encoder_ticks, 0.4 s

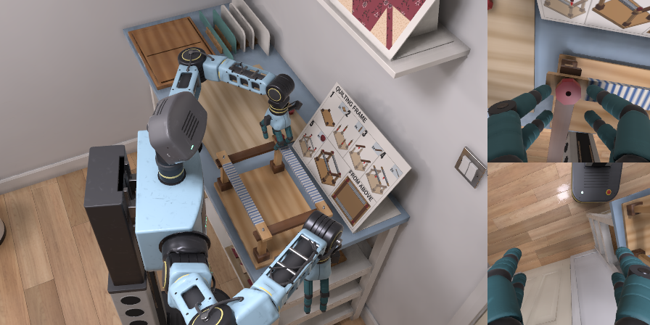R joints -12 125 34 123 128 -86 -44, 360 -250 1137, 0 0 -100, 0 100 0, 112, tips 19 -66 131, 19 66 131, -19 66 131, -19 -66 131. L joints 66 84 -60 124 92 -96 156, 376 335 1006, 0 0 -100, 44 -90 0, 42, tips 19 29 131, 19 -29 131, -19 -29 131, -19 29 131. Torso joints 712. Base. Camera 123 -807 2259, 8 64 -76, 99 -11 1
1907,3466,2438,3442,3507,1067,1542,112,19,-66,131,19,66,131,-19,66,131,-19,-66,131,2802,3004,1364,3464,3089,950,3826,42,19,29,131,19,-29,131,-19,-29,131,-19,29,131,712,0,0,2048

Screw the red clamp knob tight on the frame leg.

1908,3466,2439,3441,3508,1066,1541,112,19,-66,131,19,66,131,-19,66,131,-19,-66,131,2813,3003,1354,3464,3090,949,3855,38,19,23,131,19,-23,131,-19,-23,131,-19,23,131,712,0,0,2048
